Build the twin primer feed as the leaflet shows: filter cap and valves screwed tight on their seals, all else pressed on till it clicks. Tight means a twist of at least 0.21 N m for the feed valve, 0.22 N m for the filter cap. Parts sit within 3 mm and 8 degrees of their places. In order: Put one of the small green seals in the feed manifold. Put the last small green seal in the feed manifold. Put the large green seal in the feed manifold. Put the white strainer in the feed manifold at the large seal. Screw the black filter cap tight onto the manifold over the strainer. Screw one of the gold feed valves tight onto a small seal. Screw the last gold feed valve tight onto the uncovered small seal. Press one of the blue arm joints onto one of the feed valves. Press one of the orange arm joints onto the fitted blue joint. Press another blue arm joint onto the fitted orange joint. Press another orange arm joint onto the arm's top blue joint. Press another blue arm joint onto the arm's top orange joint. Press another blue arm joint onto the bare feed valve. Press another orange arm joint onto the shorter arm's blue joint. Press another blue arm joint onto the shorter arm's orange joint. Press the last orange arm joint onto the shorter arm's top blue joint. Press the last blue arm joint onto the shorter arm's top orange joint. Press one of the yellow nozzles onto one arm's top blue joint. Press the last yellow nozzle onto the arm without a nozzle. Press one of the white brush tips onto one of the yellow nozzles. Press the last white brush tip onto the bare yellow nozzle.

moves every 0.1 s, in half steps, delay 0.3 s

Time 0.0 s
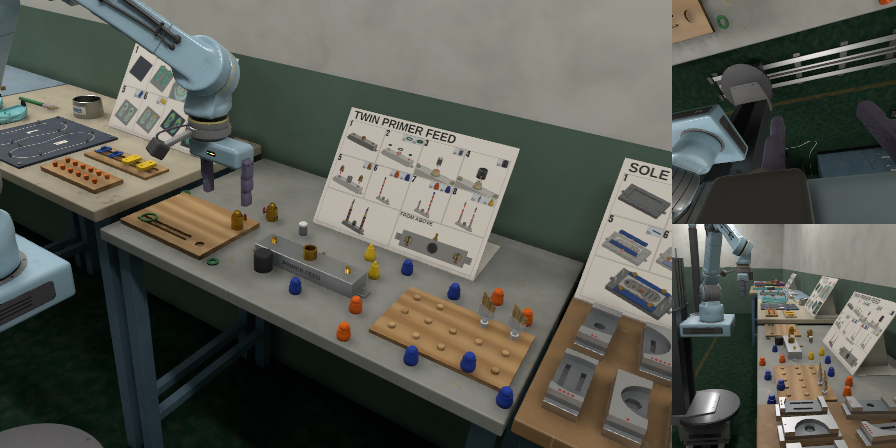C528 R453605465500600500583500445072e380519469

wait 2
R498500502
B500499500
R496500502 B500498500
R496500504 B500497500
R496500504 B500497500
R496500504 B500496500
R493500505 B500496500
R491500505 B500495500
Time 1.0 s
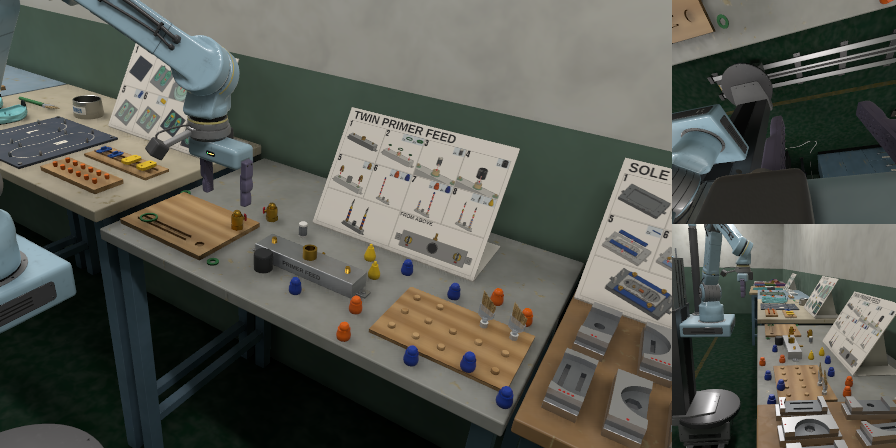C528 R453605465500600500583500445072e380518468

R489500507 B500495500
R491500507 B500494500
R489500507 B500493500
R489500507 B500493500
R487500507 B500493500
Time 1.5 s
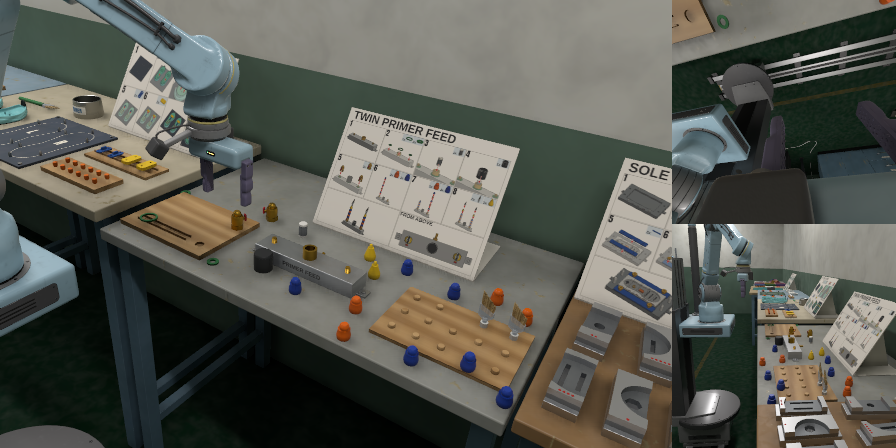C528 R453605465500600500583500445072e380518468

R485500511 B500492500
R485500511 B500491500
R485500509 B500491500
R485500511 B500490500
R485500513 B500490500
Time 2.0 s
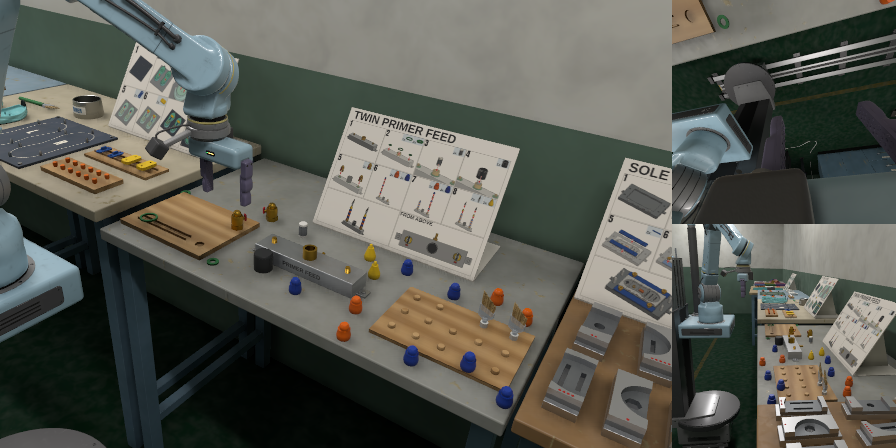C528 R453605465500600500583500445072e380517467

R483500513 B500489500
R481500512 B500489500
R481500512 B500488500
R481500512 B500488500
R479498514 B500488500
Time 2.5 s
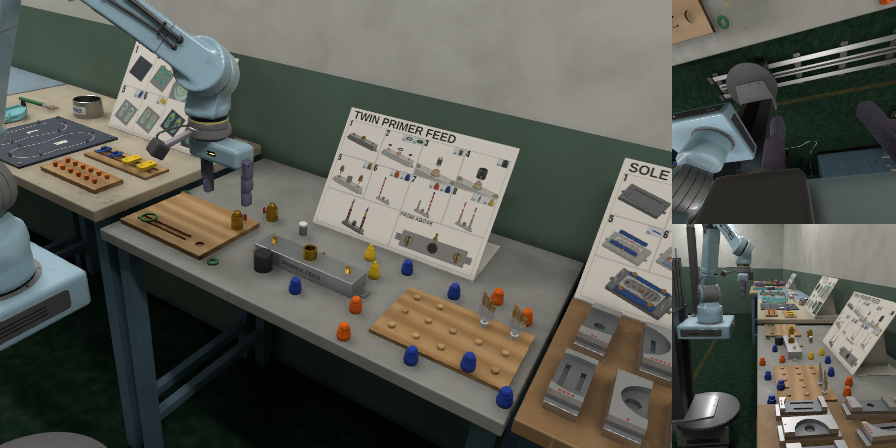C528 R453605465500600500583500445072e381515465

R479500514 B500487500
R478500516 B500487500
R479500514 B500486500
R476500516 B500486500
R476500516 B500485500
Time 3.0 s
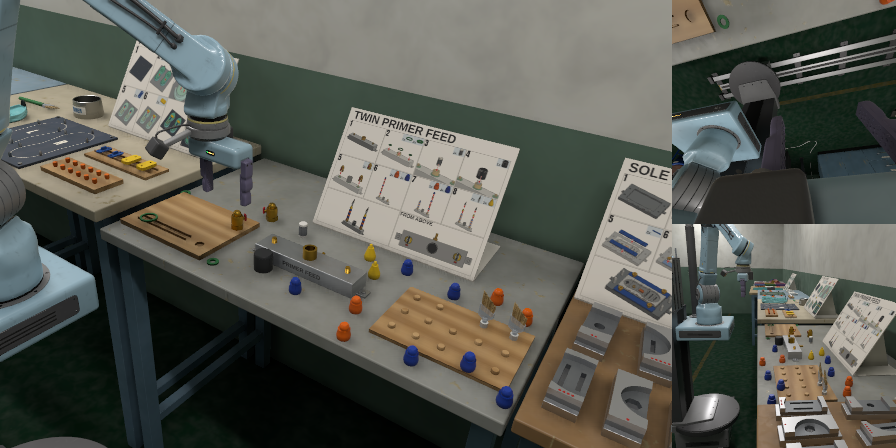C528 R453605465500600500583500445072e382514462

R476500516 B500485500
R474500518 B500485500
R474500518 B500485500
R474500518 B500484500
R474500518 B500484500
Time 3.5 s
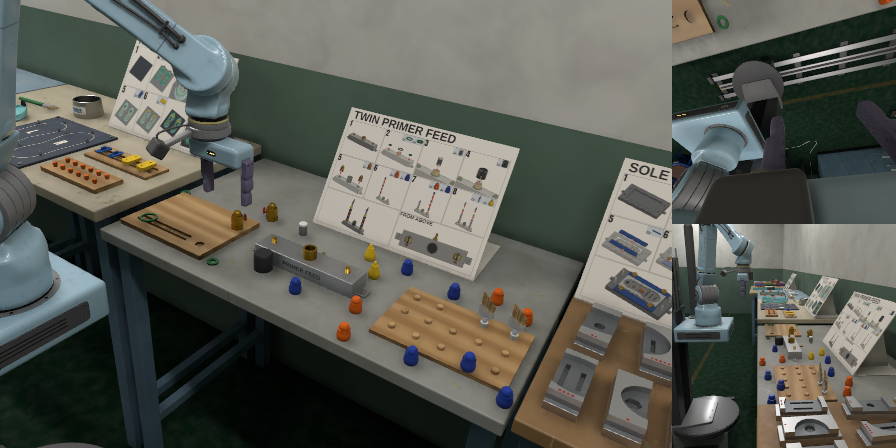C528 R453605465500600500583500445072e383513458

R474500518 B500484500
R472500518 B500484500
R472500518 B500483501
R472500518 B500483501
R472500520 B500483500
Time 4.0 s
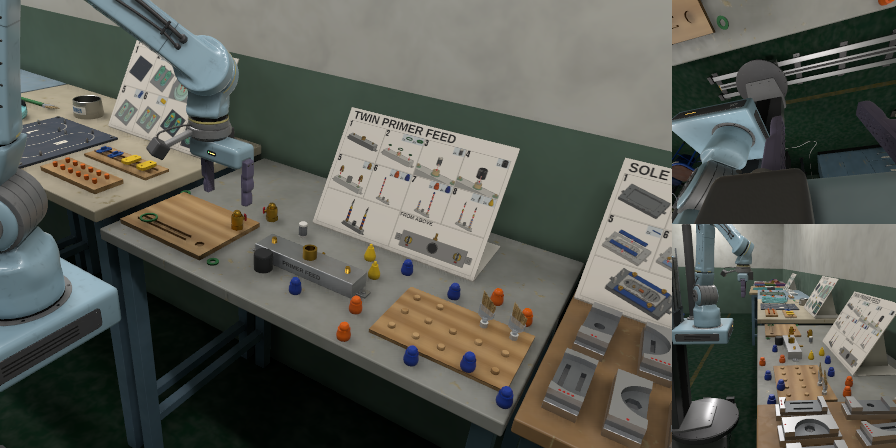C528 R453605465500600500583500445072e384512454

R472500522 B500483499
R472500520 B500483500
R470500519 B500483500
R472500520 B500483500
R472500520 B500482500
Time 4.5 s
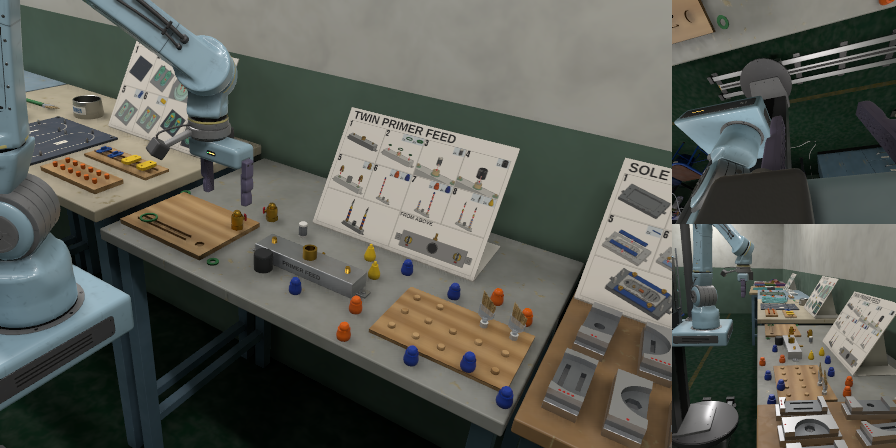C528 R453605465500600500583500445072e386511450

R470500519 B500482500
R472500518 B500482500
R472500520 B500483500
R472500520 B500482500
R470500519 B500482500
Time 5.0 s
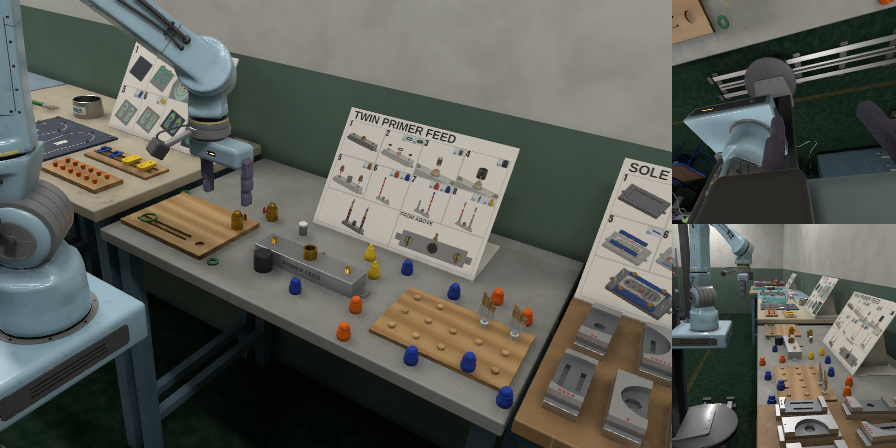C528 R453605465500600500583500445072e387511444

R470500519 B500482500
R472500520 B500483500
R470500519 B500483500
R472500520 B500483500
R472500520 B500483500
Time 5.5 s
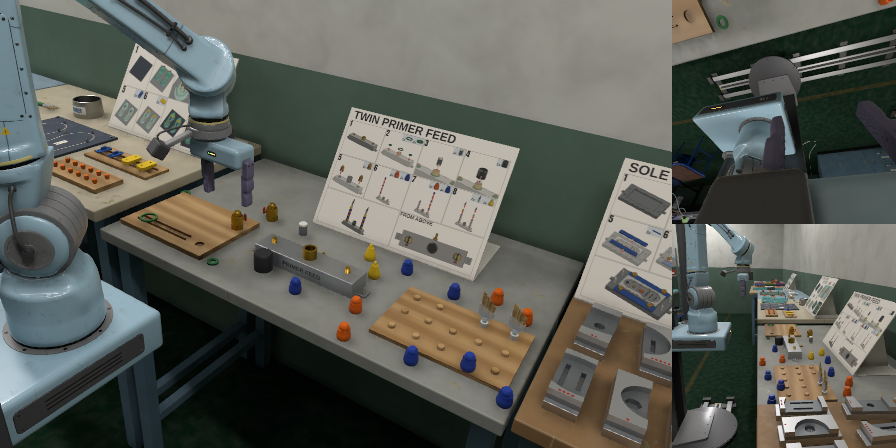C528 R454605465500600500583500445072e389511439

R472500520 B500483500
R472500518 B500483501
R474500518 B500483501
R472500520e480502502 B500483500
R474500518 B500484499
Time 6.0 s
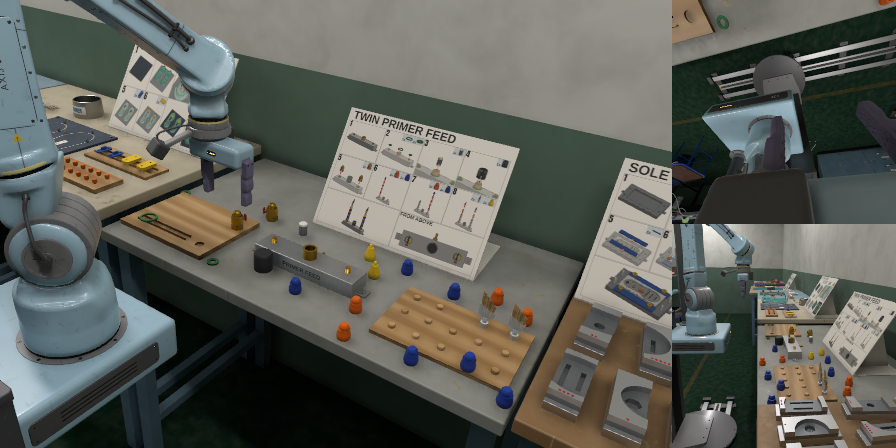C528 R454605465500600500583500445072e392511432

R472500518 B500485500
R474500516 B500485500
R474500516 B500484500
R476500518 B500485500
R476500516 B500485500
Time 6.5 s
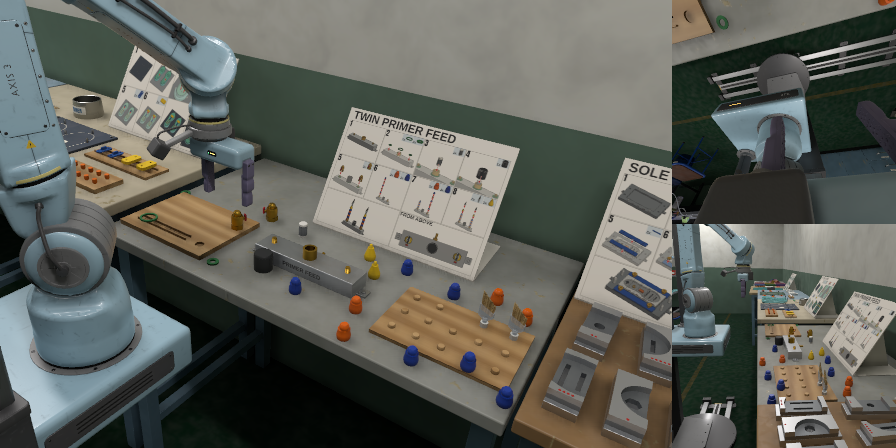C528 R453605465500600500583500445072e395512427

R476500516 B500486500
R476500516 B500486500
R476500516 B500486500
R479500514 B500486500
R481500512 B500487500
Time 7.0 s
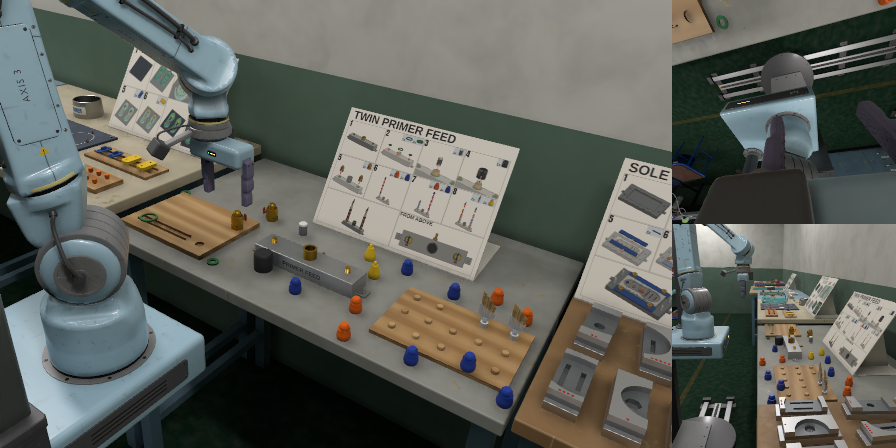C528 R454605465500600500583500445072e398512422

R479500514 B500488500
R479500514 B500488500
R481500512 B500488500
R483500513 B500489500
R483500513 B500490500
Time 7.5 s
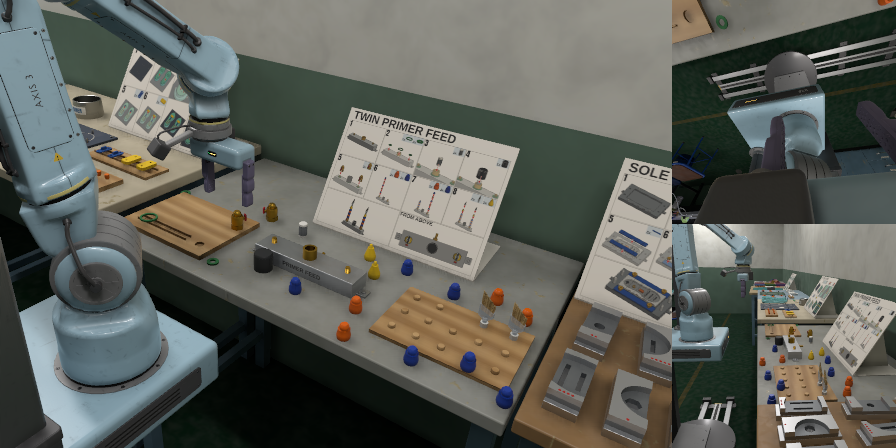C528 R454605465500600500583500445072e401513418

R483500513 B500490500
R483500511 B500490500
R485500509 B500491500
R487500509 B500491500
R487500509 B500492501
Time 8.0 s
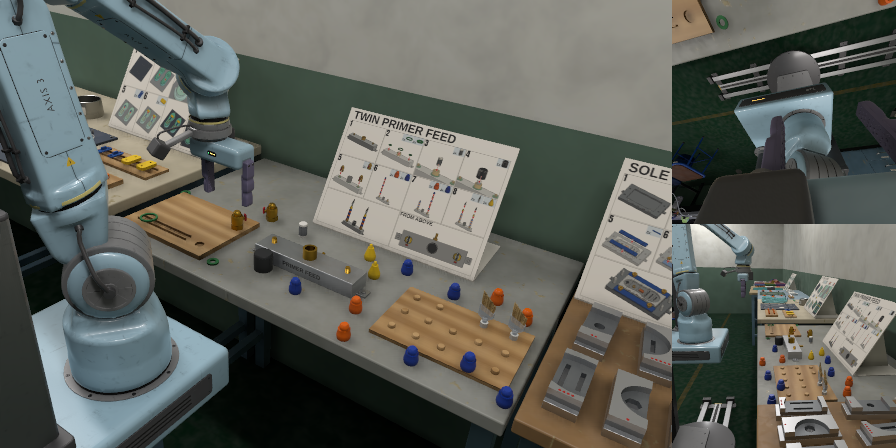C528 R454605465500600500583500445072e405513414

R489500507e492502503 B500492501
R487500509 B500493500
R489500507 B500494499
R491500507 B500494500
R491500507 B500495500
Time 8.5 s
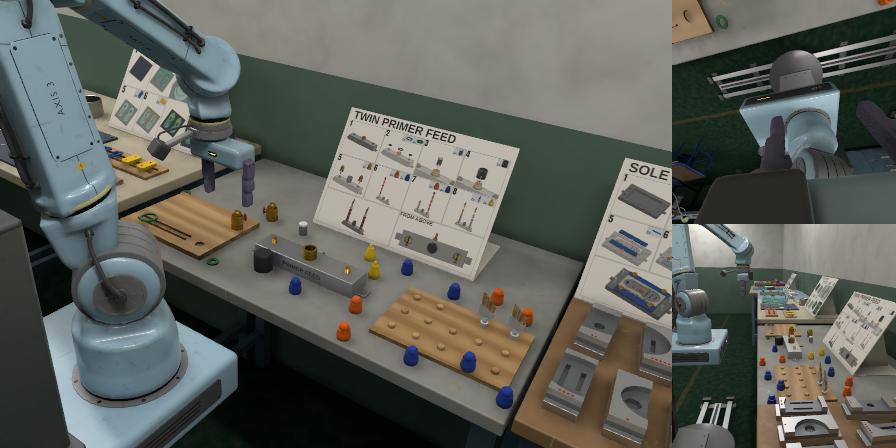C528 R454605465500600500584500445072e408514411

R493500505 B500495500
R491500505 B500496500
R494500503 B500496500
R496500504 B500497500
B500498500
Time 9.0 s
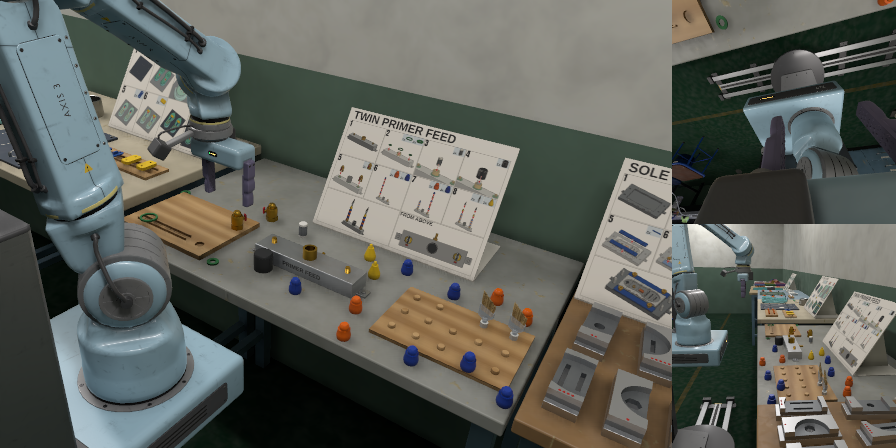C528 R454605465500600500583500445072e410514409

R498500502 B500499500
B500499500
R498500500
hold
hold
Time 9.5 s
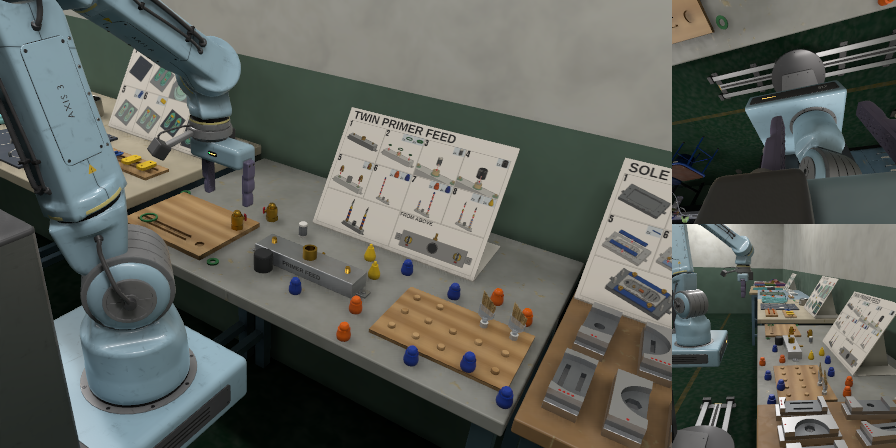C528 R454605465500600500583500445072e411514409

hold
R497508508
R494518520500500500494
R491528529
R489534537500500500489
R486542545
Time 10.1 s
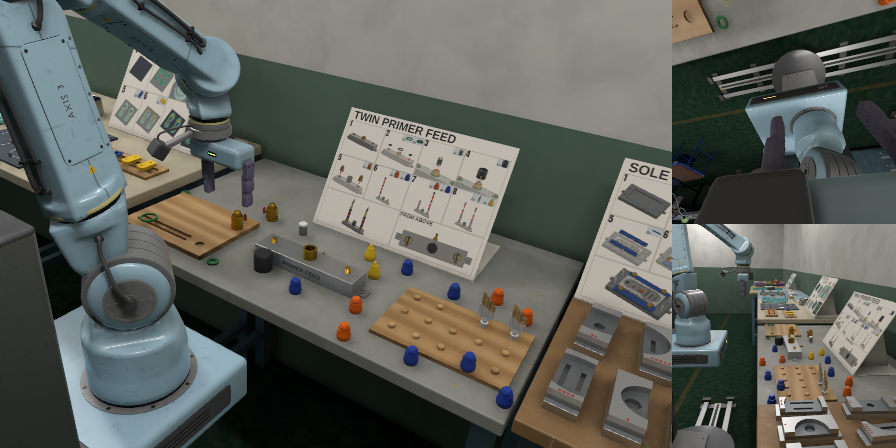C528 R453606466500600500583500445072e411514409

R485546551500500500495
R483546553
R483544553502500500495e628512556
R481546553
R481552557500502500494
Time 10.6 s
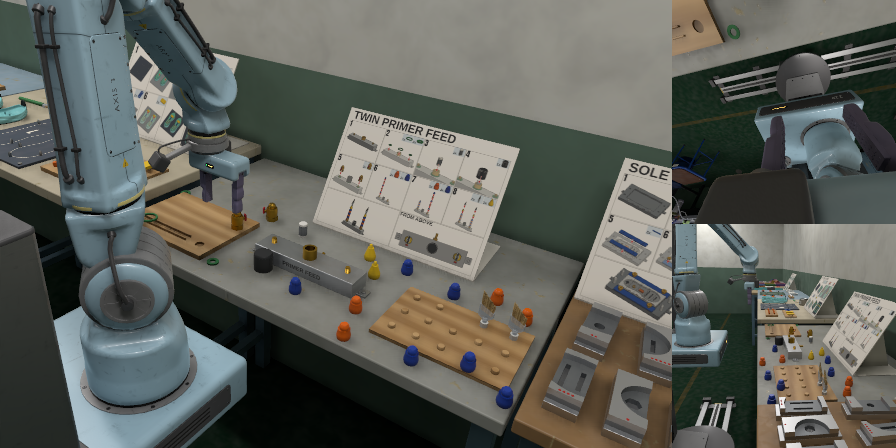C528 R450617478500600499584500445056e439511421

R483554561500502500500
R483552559500500500496
R483546551
R486542545
R489532535
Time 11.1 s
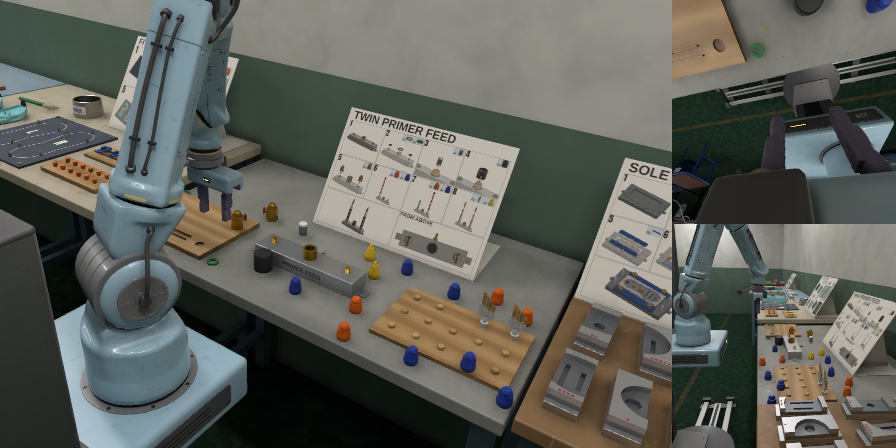C528 R445631493500600500583500445043e461520443

R492522527
R495512516
R497506506502500500503
R500502500500500500503
R502500498500500500503
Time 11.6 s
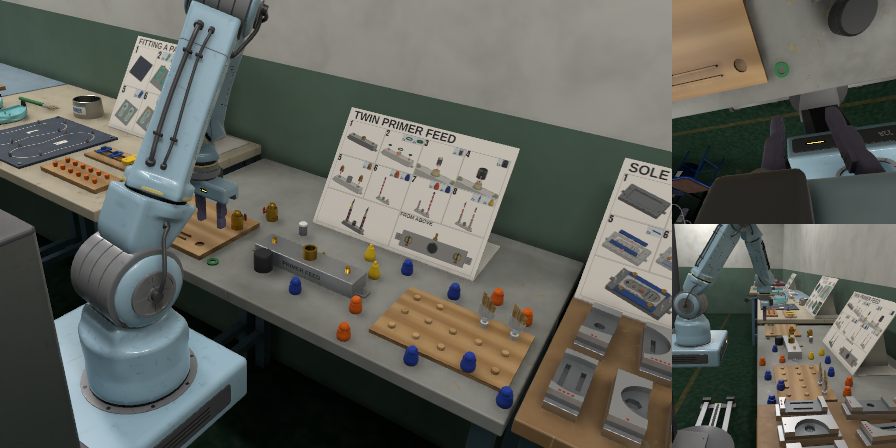C528 R441640503500600500583500445042e463526456

R500500500500500500495
hold
hold
hold
hold
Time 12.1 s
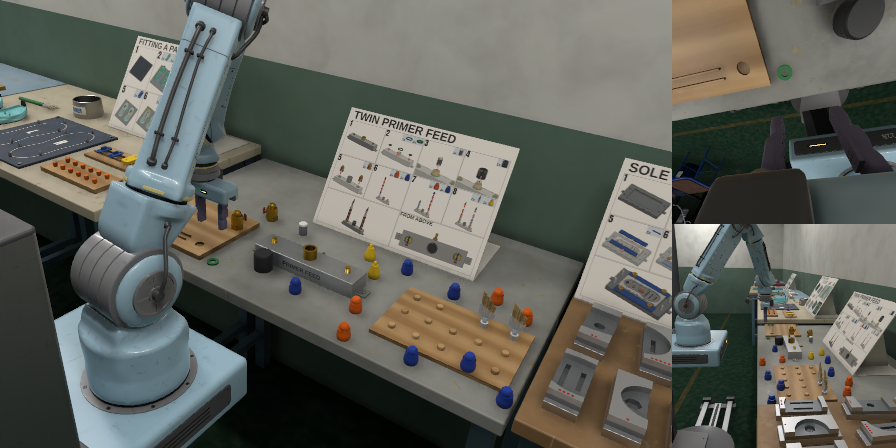C528 R441640503500600500584500445045e463526456

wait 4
R500502500500496500500
R500504500500490500500
R500508498500484500500
R502512498500478500500
R502514500500472500500
R500516500500468500500
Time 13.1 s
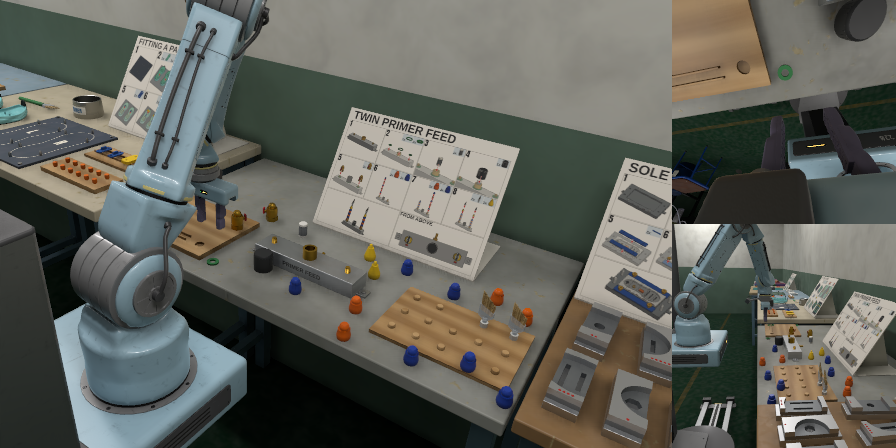C528 R441641503500600500585500448040e463526457

R500518500500466500500
R500518500500466500503
R500516500500466500500e517514512
R500516500500466500497
R500518500502466500500
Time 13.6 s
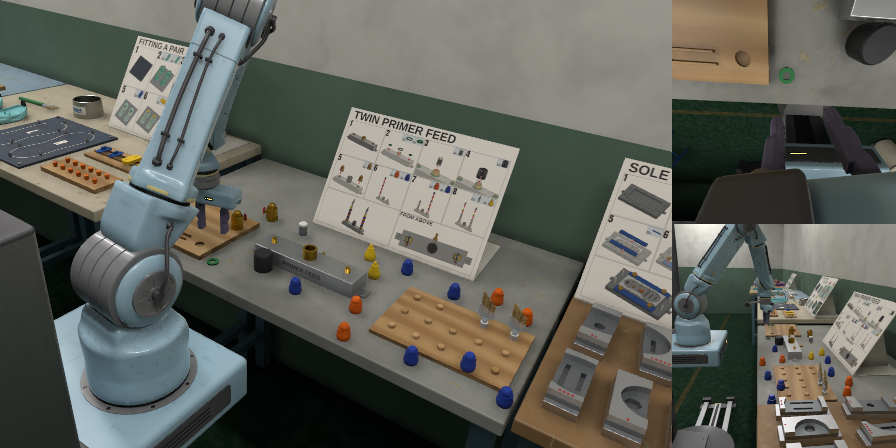C528 R441645503500600500596500472040e466529460

R500518498502466500500
R500516498500466500500
R502516500500466500500
R500518500500466500500
R500518498500466500500
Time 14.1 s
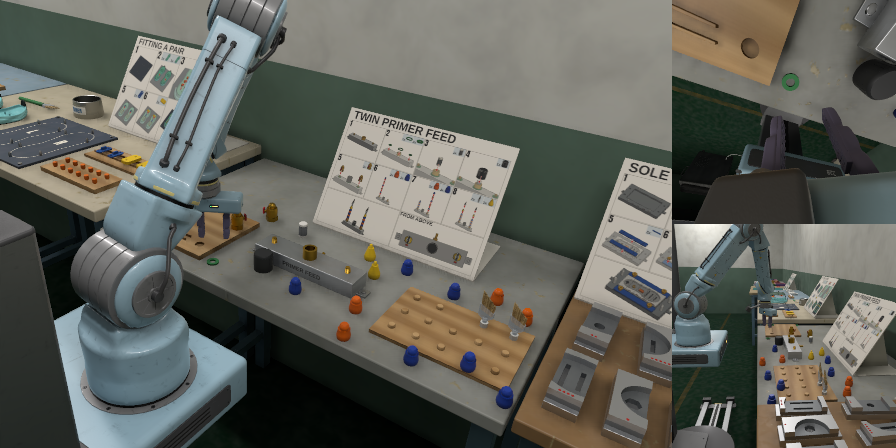C528 R441649503500600500600500505038e470533463

R500516500500466498503
R500516500500466498500
R500518498500466500500e515516513
R502518498500466500495
R502518500500468500500
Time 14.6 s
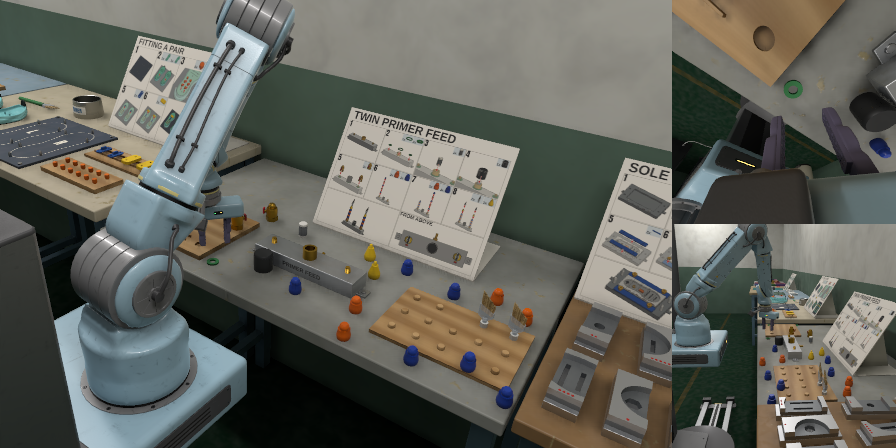C528 R442654503500600500593500536038e472536467

R500516500500466500500
R500516500500466500500
R500518500500466500500
R500516500500470500500
R500512498500476500500
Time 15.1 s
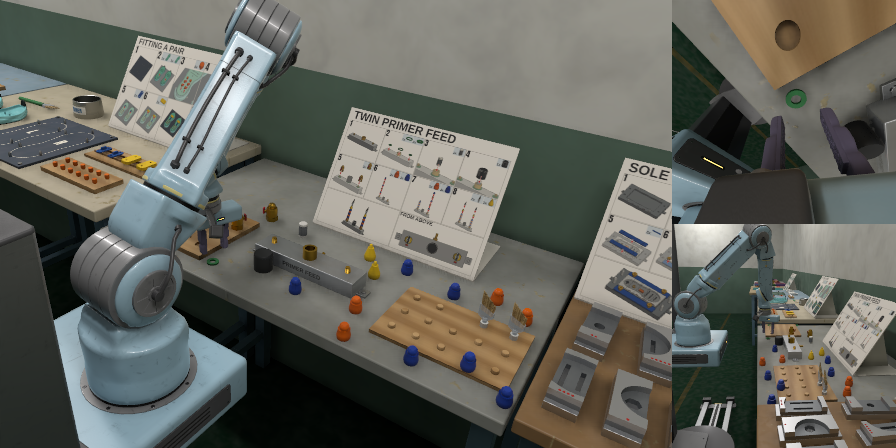C528 R442659503500600500575500567036e475541471

R500508498500482500500
R500506500500488500500
R502504500500494500500
hold
R500500500
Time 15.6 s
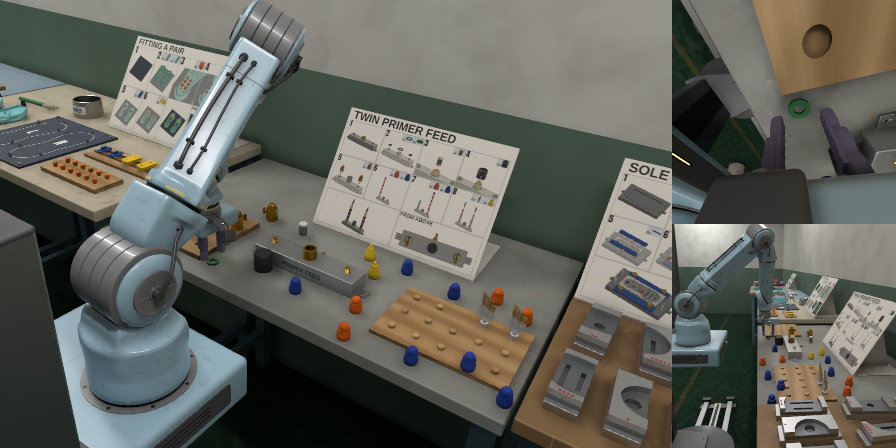C528 R442663503500600500558500581036e476543473

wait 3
R500502500
R502506502
R502510502502498500500
R502512502
R500510500
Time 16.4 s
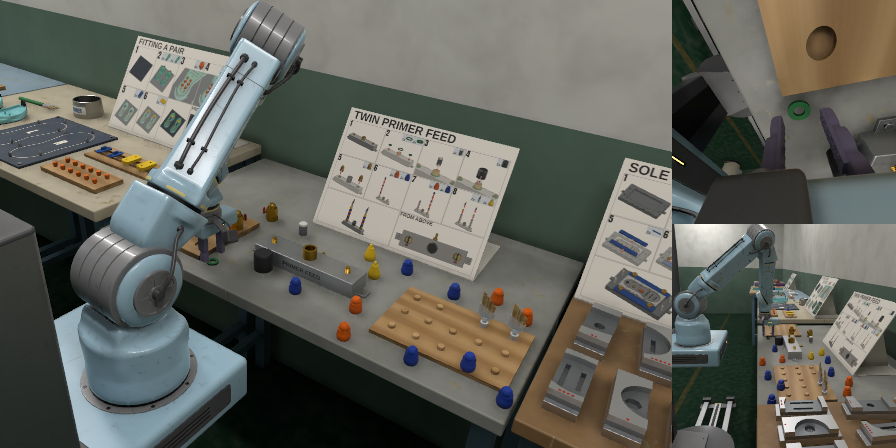C528 R442663503500600500556500583036e476544474

R500508500
R500504500
hold
hold
hold
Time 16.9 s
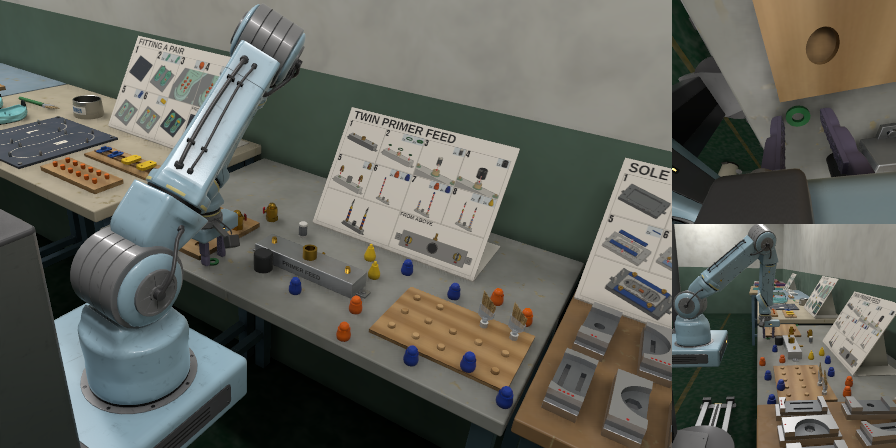C528 R442666503500600500555500583036e475545475

hold
R500502500
hold
R500502500
R500502500
hold
R500502500
R500502500
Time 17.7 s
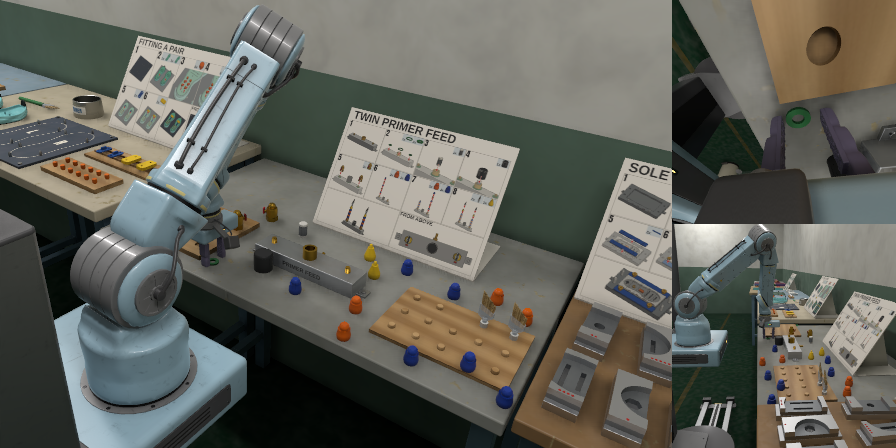C528 R442666503500600500555500583036e475546476

R500502500
R500502500
R500502500
R500500500
hold
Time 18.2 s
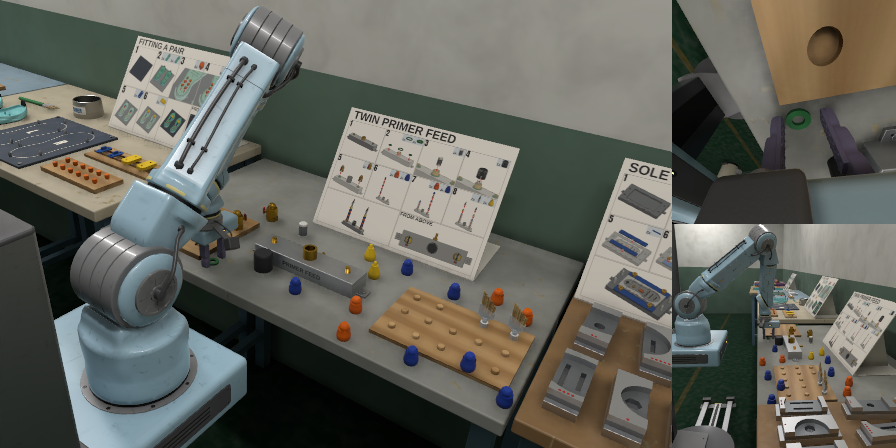C528 R442667503500600500555500583036e475546476

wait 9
R500500500500500500492
hold
hold
hold
R500500500500500500492
hold
hold
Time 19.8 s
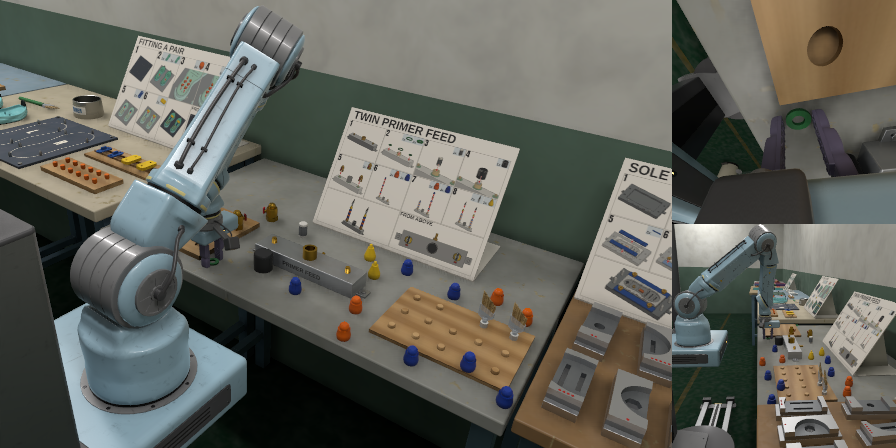C528 R442667503500600500555500583028e475546476

hold
R500500500500500500495
hold
hold
hold
R500488500
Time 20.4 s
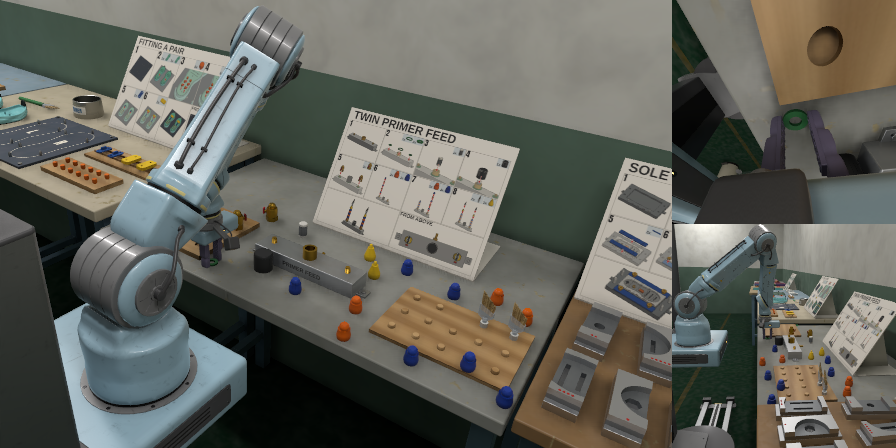C528 R442667503500600500555500583024e475546476

R500474500
R500458500
R500448500
R504442502
R510444505
R525454508
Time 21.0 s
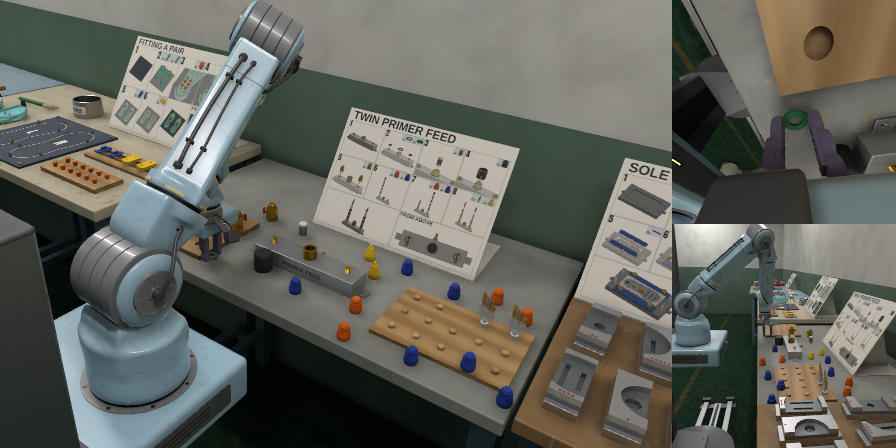C528 R442662503500600501555500583024e476542472

R539466512
R551482515
R557492517
R559498517
R559500517e537516487
